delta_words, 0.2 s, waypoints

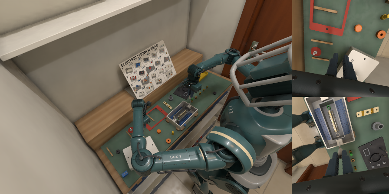R 216 749 668, 0 100 0, -60 0 80, 10. L -116 793 482, 0 100 0, 64 0 -77, 14. Base. Camera 936, -9 74 67, 99 13 0

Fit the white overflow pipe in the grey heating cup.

R left 15 down 23 near 19 ccw 4 close 10 L up 1 B500500500
